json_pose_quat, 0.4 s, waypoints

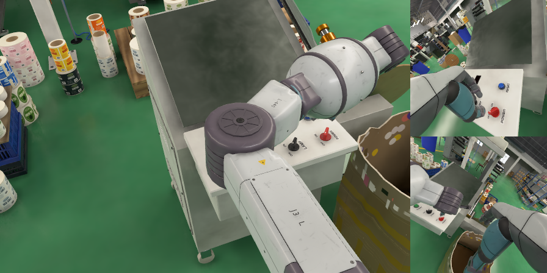R 678 -314 1106, 0 0 -100, 100 0 0, 119, tips 21 -14 152, 30 130 154, 6 130 155. L 850 -104 864, 0 1 -100, -71 -70 0, 23, tips 22 -36 153, 30 -79 155, 6 -80 155. Camera 108 396 1581, 73 -17 -66, -31 -94 -11
{"right": {"position": [0.678, -0.314, 1.106], "rotation": [0.000, 0.707, 0.707, 0.000], "gripper": 0.119, "thumb": [0.021, -0.014, 0.152], "index": [0.030, 0.130, 0.154], "middle": [0.006, 0.130, 0.155]}, "left": {"position": [0.850, -0.104, 0.864], "rotation": [0.003, -0.923, 0.386, 0.002], "gripper": 0.023, "thumb": [0.022, -0.036, 0.153], "index": [0.030, -0.079, 0.155], "middle": [0.006, -0.080, 0.155]}}

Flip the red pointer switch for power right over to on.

{"right": {"position": [0.677, -0.314, 1.106]}, "left": {"position": [0.854, -0.116, 0.831], "rotation": [0.003, -0.923, 0.384, -0.004], "gripper": 0.024, "thumb": [0.021, -0.036, 0.153], "index": [0.030, -0.080, 0.155]}}
